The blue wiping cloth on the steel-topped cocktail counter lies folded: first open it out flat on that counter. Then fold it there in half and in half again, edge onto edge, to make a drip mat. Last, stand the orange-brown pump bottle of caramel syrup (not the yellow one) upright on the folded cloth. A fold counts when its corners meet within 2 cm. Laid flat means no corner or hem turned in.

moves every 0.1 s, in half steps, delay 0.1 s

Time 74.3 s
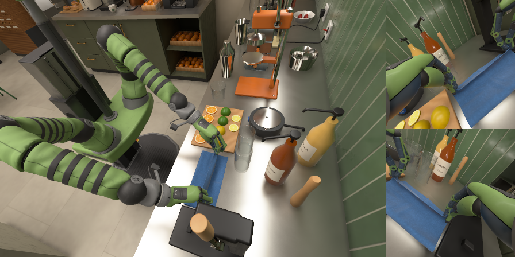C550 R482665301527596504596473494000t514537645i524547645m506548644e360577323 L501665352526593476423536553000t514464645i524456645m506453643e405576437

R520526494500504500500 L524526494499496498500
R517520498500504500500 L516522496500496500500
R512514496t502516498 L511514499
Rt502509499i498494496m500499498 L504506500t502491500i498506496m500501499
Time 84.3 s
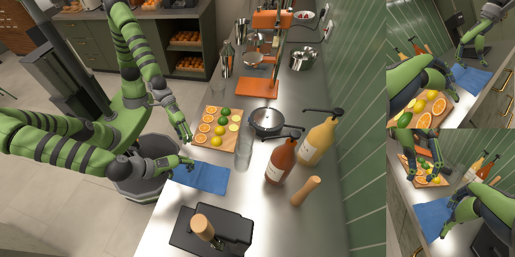C550 R459663330522597512593475528058t515500645i523572644m506574644e344568332 L464658362513593467440534572035t515484646i523434643m506434643e408559469

R432490490511510483500t500512502i500494500m500495500e462468553 L461524450503502496500
R453492495507508487500t500512501m500496500 L473516465
R474494498t500502500i500496499 L485508480
R488496499503502496500t500506501i499493498m500495499
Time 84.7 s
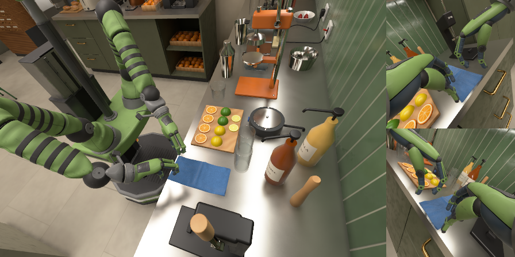C550 R450662328531594516592466521038t515513647i523566644m506567644e339563340 L459662355514594468441534573035t515484646i523434643m506434643e404561461

Rt500503500i500499500m500499500
Rt500504500i500499500m500499500
Rt500509500i500497499m500498499
R499500503t500499499i500501500m501500500 L497500504
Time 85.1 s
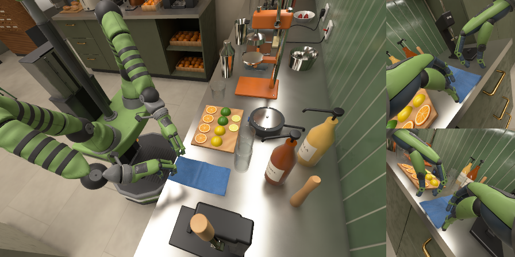C550 R449662328532593516591465521032t515516647i523563643m506565643e339563340 L459662354514594468441534573035t515484646i523434643m506434643e403562460

R498506505t500499500i500502501m500501501 L496506505
R495516507500502500500m500501501 L495516507
R491528509500504500500 L491530509502498499500
R489536510498506501500 L490540512502496499500
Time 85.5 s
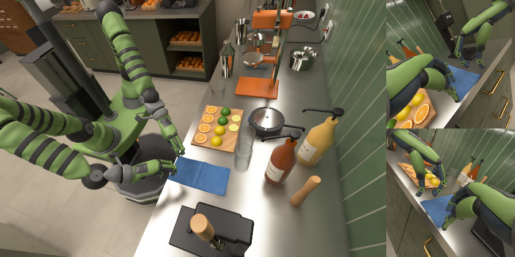C550 R449664328532593516592465521032t515517647i523564644m506565644e339564339 L458664355514594468441534573035t515484646i523434643m506434643e404562460

R489540510 L489542510500494500500
R491538509500504500500 L491538509
R495532507 L493532508
R496526505 L496526505
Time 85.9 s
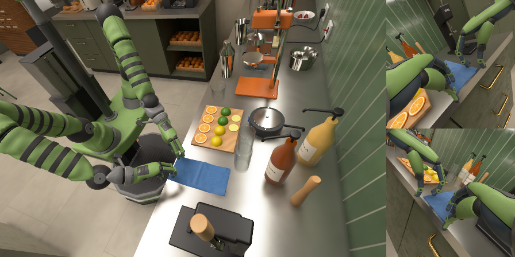C550 R448671330532594515592466518032t515517647i523564644m506565644e338566335 L456671356515594468439534571035t515484646i523434643m506434643e405564457

R497520504 L497522504
R497518504 L499518503
R499514503 L499516503
R499510503t500502500i500498500m500498500 L499510503t500497500i500503500m500502500
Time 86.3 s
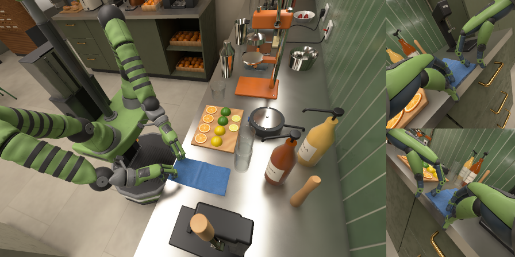C550 R447675330532594515592466518032t515517647i523564644m506565644e338569331 L456675356515594468439534571035t515484646i523434643m506434643e407565455

Ri500498499 L496504502i500501500m500501500
R496500506t500507500i500495499m500497499 L494500501t500492501i499504499m500502500
Rt500504500i500497500m500496500 Lt500497500i500503500m500504500
R495498507t500502500i500499500m500498500 L494498501t500497500i500501500m500501500
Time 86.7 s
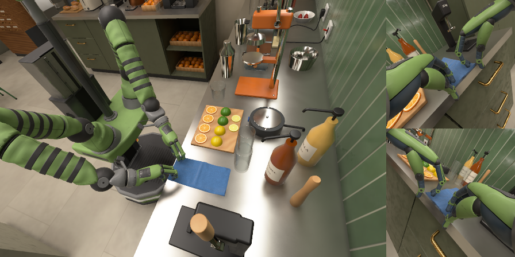C550 R447675330532593515592465518024t515522647i523560643m506562643e338569331 L456676356516594468439534571026t515478647i523438643m506436643e407565455

R495498507t500506500i500496499m500496499 L494498501t500494500i500503500m500502500
R495498507t500504499i500496500m500495500 L492498502t500496500i500503501m500504501
R495496507i500497501 L494498501i500504501
Rt500503500i500497501m500496501 L494498501t500497499i500504500m500505500
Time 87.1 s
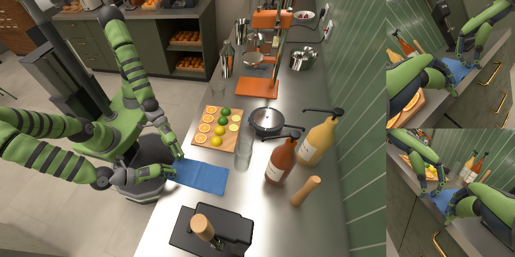C550 R447675331532593515592465518016t515527646i523557643m506559643e338568332 L455675356516593468439534571020t515474647i523441644m506438644e406565455

R496498506i500496500m500495500 L494498501i500506500m500506500
R496498506t500504500i500495500m500495500 L491498500t500496500i500506500
R495498507i500496500m500495500 L491498500t500497500i500505500m500505500
R495498507t500504499i500495500m500495500 L491498500t500495500i500506500m500506500
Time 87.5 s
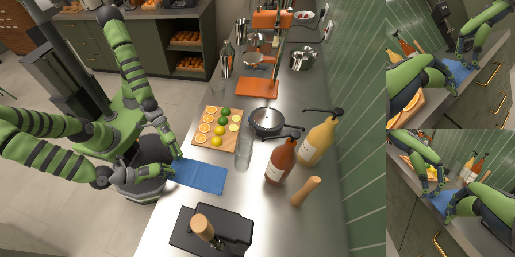C550 R446675332532593515592465518008t515530647i523552644m506554644e338567333 L454675356516593468439534571010t515470646i523447644m506444644e405565455

R495498507t500504499i500495500m500495500 Li500506500
R495498507t499504499i500495500m500495500 L494498501i500506500m500505500
R496498506t499505499i500495500m500495500 L494500501t500497499i500507499m500506500
Rt500505500i500494500m500500499 Li500507499m500506500
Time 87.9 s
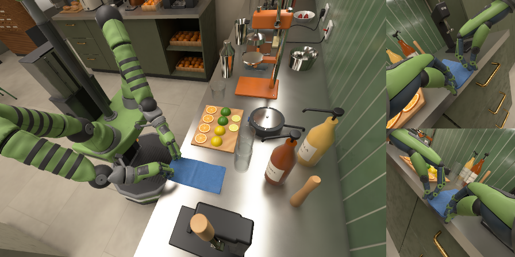C550 R446674332532593515592465517001t515534646i523548644m506551644e338567334 L453674355516594468439534571003t515468646i524452645m506448644e405564455

R500496504t499500500i500493499m500501499 L498496501t500496499i499507499m500503500
R502490504t500505500i498495498m500497499 L503490501t500498500i499504498
R507476501t501511499i497494496m500494499 L505480502t501492499i497507496m499504498
R509466500t502518498i496491494m500493498 L509468500t501486499i496510495m499505497
